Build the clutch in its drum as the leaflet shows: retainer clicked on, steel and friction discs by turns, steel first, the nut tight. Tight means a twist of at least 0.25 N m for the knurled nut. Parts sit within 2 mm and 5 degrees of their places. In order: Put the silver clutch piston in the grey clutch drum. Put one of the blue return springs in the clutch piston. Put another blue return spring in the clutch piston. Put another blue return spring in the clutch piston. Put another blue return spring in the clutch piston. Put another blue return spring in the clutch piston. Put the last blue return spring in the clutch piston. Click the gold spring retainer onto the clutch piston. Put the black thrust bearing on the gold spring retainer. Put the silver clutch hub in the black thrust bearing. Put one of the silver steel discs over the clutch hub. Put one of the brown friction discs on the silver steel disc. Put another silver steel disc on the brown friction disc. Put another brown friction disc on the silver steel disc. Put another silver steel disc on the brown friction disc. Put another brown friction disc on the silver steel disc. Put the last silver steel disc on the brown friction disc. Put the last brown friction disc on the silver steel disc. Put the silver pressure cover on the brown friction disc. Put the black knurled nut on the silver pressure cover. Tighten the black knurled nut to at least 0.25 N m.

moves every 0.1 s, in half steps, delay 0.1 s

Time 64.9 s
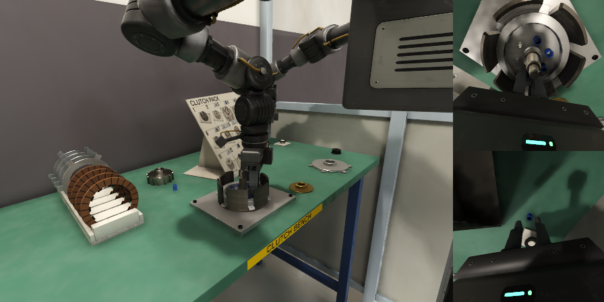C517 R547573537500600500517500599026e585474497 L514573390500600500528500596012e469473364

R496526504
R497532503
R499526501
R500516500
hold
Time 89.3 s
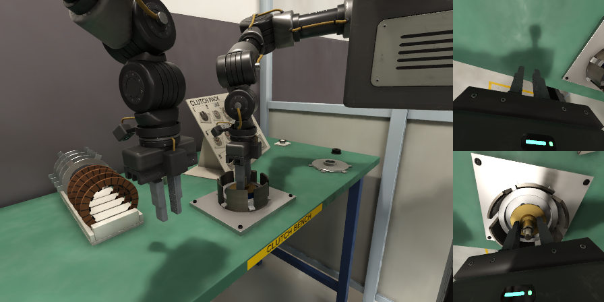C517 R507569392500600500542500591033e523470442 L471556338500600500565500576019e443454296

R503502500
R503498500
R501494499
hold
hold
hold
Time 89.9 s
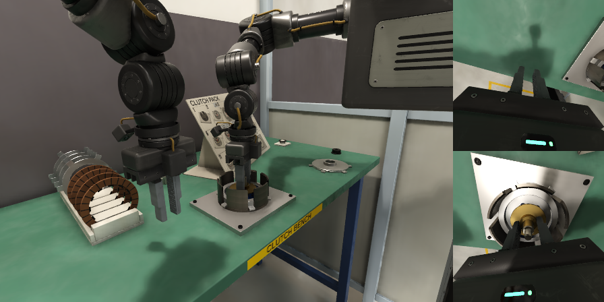C517 R507569392500600500542500591033e523470442 L471556338500600500565500576019e443454296

hold
hold
R501498499
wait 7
R500500500500500500515
hold
hold
hold
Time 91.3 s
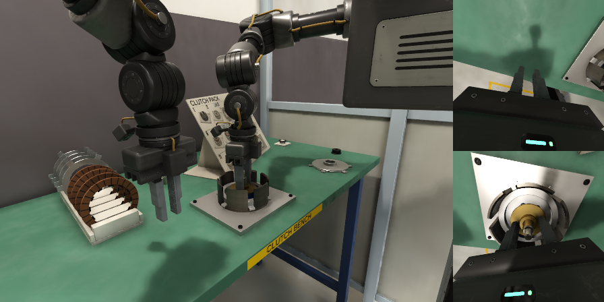C517 R507569391500600500542500591047e523470442 L471556338500600500565500576019e443454296

R500496500
R500478500
R500454500
R501432501
R501424501500502500504
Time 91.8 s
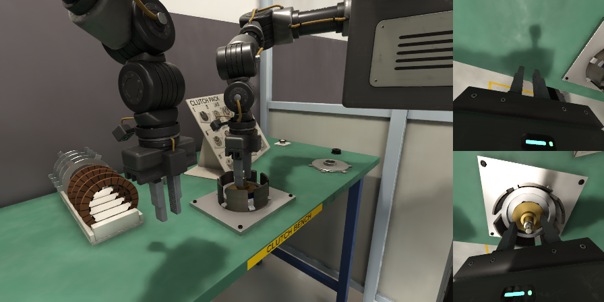C517 R507563391500600500542500591048e523467442 L471556338500600500565500576019e443454296

R504438507500512500500
R510460519500524500500
R516474540500534500500
R523482561500538500500
R533490583499540499500
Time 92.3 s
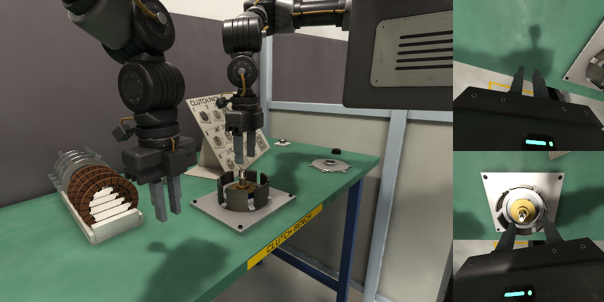C517 R509551397499600500557500582052e526457448 L471556338500600500565500576019e443454296

R540494595499538499500e557490587
R544496603501536499500
R545498604501532499500
R545502604500530500500
R546504608500528500500
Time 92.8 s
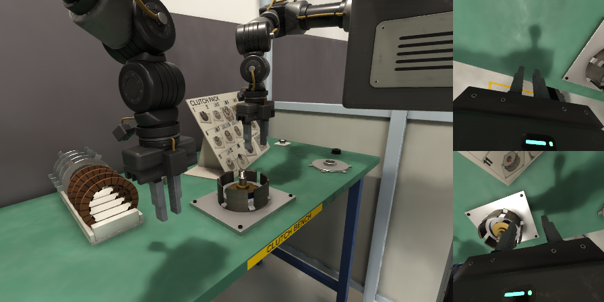C517 R520550421500600500580500560052e541455469 L471556338500600500565500576019e443454295

R545506612500526500500
R542506612500526500500e597498568
R542506612501526499500e598496561
R542506610501524499500e595498552
R542506610500524500500
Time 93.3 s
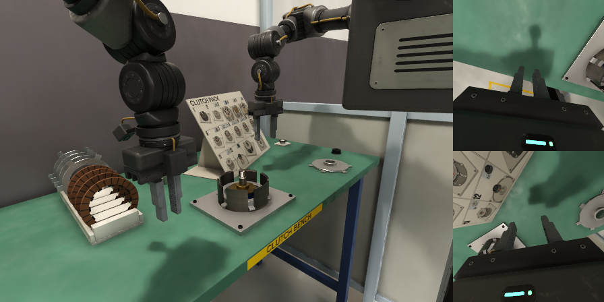C517 R531551450500600500592500539052e565456489 L471556338500600500565500576019e443454295

R542508607500524500500
R544510608500524500500
R544508608501524499500
R545508607503526500500
R545510607501526501500e576504513
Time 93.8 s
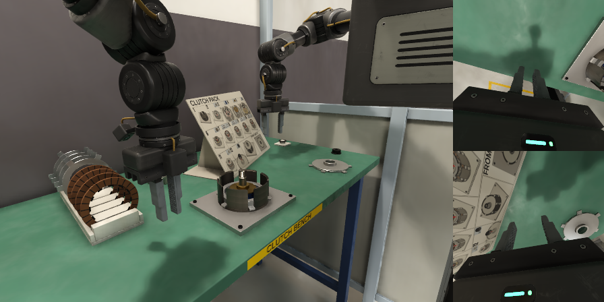C517 R542553478500600500598500519052e590457498 L471556338500600500565500576019e443454296

R545512607500526500500e568506510
R541512605500526500500e556506507
R542516604501528499500e540508503
R542520604503530500500
R539518604501532501500
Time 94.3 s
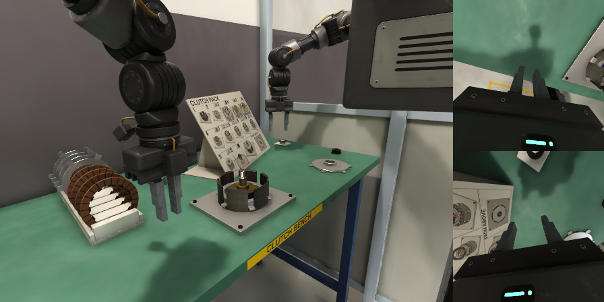C517 R553557505500600500600500495052e606459501 L471556338500600500565500576019e443454295

R539520604500536500500
R537522595501538499500
R531526578501536499500
R522536557503530500500
R514544537501520501500
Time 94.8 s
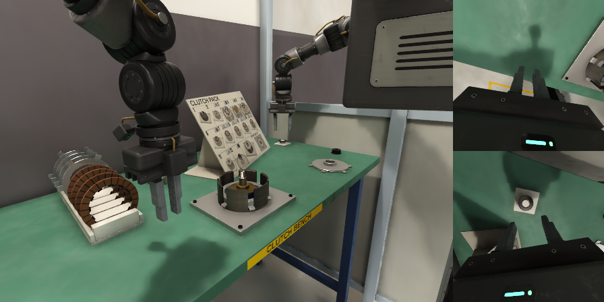C517 R562563528500600499593499465052e609464501 L471556338500600500565500576019e443454295

R505542517500510500500
R500534506
R497522500
R499510499
R499502499
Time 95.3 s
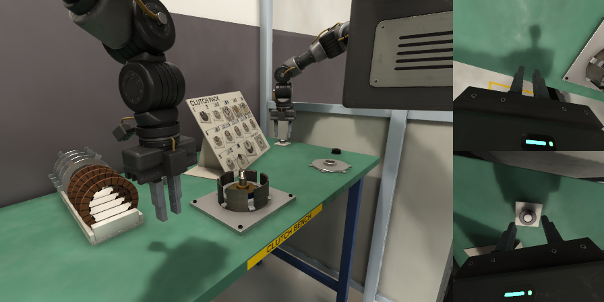C517 R563572532500600499591500458052e606470501 L471556338500600500565500576019e443454296

hold
R500500500
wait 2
R501512501
R501526504
R501530504
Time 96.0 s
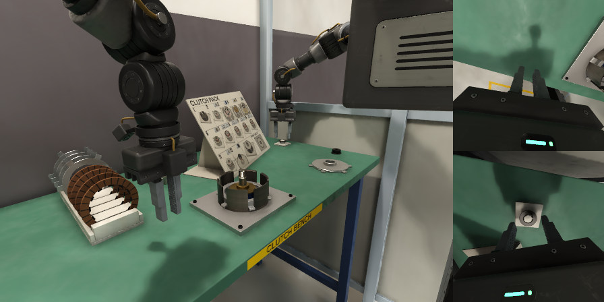C517 R563573532500600500591500458052e605471501 L471556338500600500565500576019e443454296

R500524503e492510497
R500514500e497504497
Re499500499
hold
R500498500501500501460
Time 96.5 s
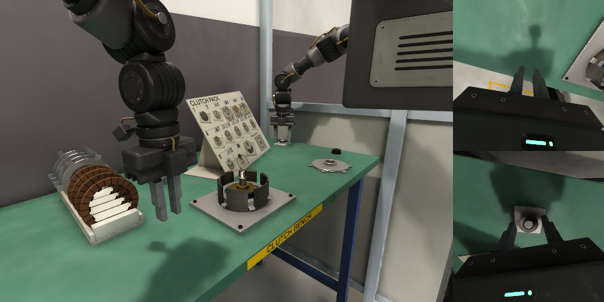C517 R563578532500600500591500458052e603473500 L471556338500600500565500576019e443454296

R500500500501500501460
R500500500500500500460
R500500500500500500463
R500498500
R501484499500498500500
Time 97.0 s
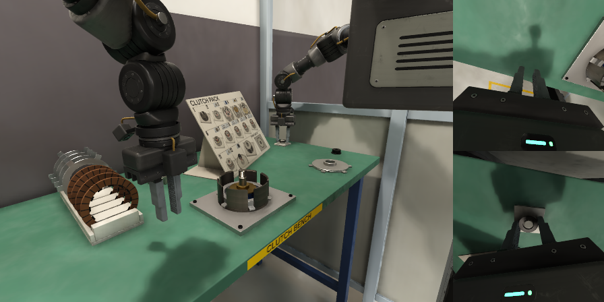C517 R563578532500600500591500458036e604473500 L471556338500600500565500576019e443454296

R499468493500492500500
R490458476500482500500
R479458456500470500500
R471462430499464499500
R466468410499466499500e501470499
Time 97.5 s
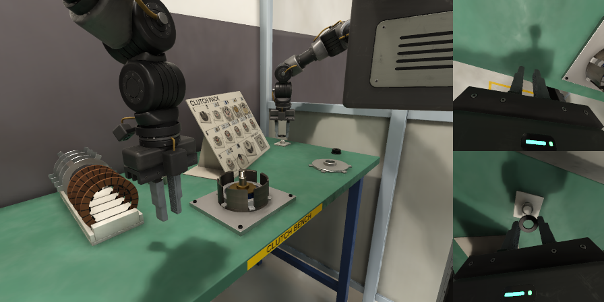C517 R561569526499600500596501473036e607468501 L471556338500600500565500576019e443454296

R462472398500468500500
R459474392500472500500
R458476390499474499500
R456478395499478499500
R456480395497478500500e449484494
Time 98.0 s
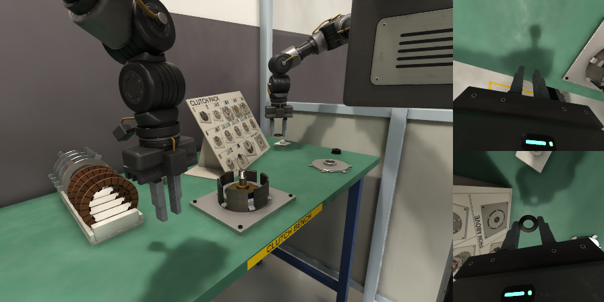C517 R551562500500600501600500499036e604463501 L471556338500600500565500576019e443454296

R458482393499478501500
R458482390500480500500
R456484389499480499500
R458486393499480499500
R458486393500480500500e411492472
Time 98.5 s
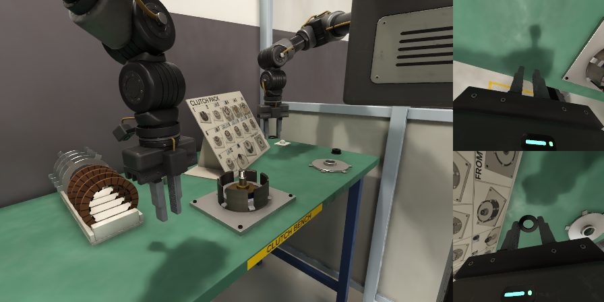C517 R539558473500600500599500517036e589460498 L471556338500600500565500576019e443454296

R459486392500480500500e407490465
R459484392500480500500e403488457
R458484390497480500500
R456486392497480500500
R458492390500480500500
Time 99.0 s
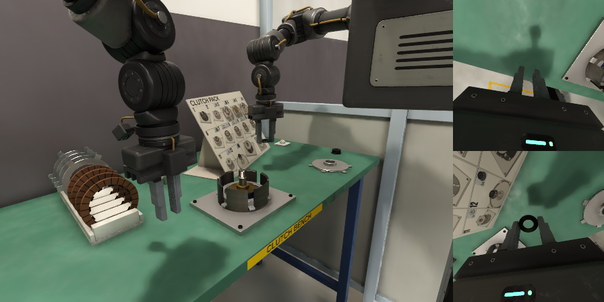C517 R529554445500600500594500534036e565458489 L471556338500600500565500576019e443454296

R456490392500480500500
R456492392500478500500e409498421
R456494392500478500500e414494414
R456494389499476501500e421496410
R455494390499472501500e429498410
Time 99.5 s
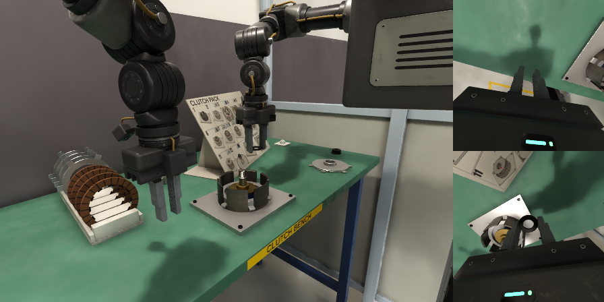C517 R517552417500600501586500551036e541458470 L471556338500600500565500576019e443454296

R459500395500470500500e436500408
R462508400500470500500
R470522420499478501500
R478534446
R489540474
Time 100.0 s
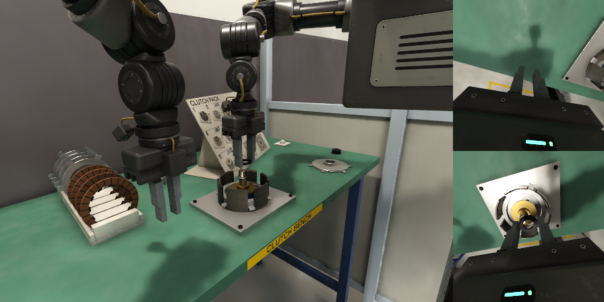C517 R508555393500600500572500569036e525459447 L471556338500600500565500576019e443454296

R496536493500500500500
R500522503
R501510501
hold
hold
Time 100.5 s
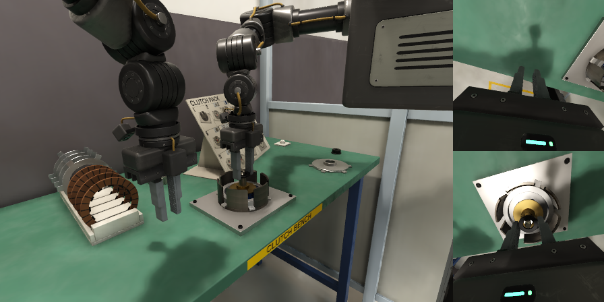C517 R507561391500600500572500569036e524465443 L471556338500600500565500576019e443454296

hold
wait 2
R499506501
R499514501
R499518501
R500518500
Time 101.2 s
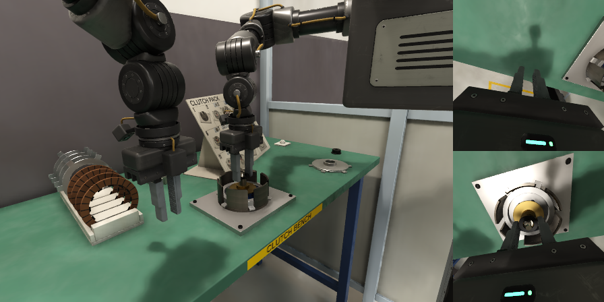C517 R507563392500600500572500569036e524466443 L471556338500600500565500576019e443454296

R501518499
R501516499
R500516500
R500514500
R500508500
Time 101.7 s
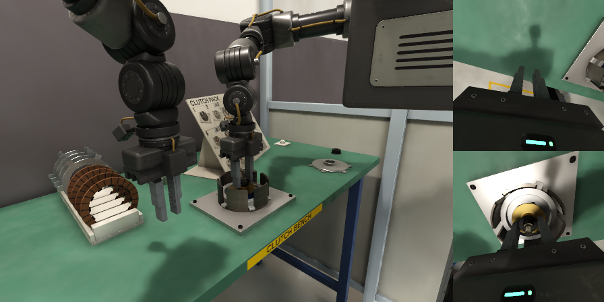C517 R507567392500600500572500569036e523470443 L471556338500600500565500576019e443454296

hold
hold
R500502500500500500515 L496488515
R500502500500500500511 L488474534
L477456553
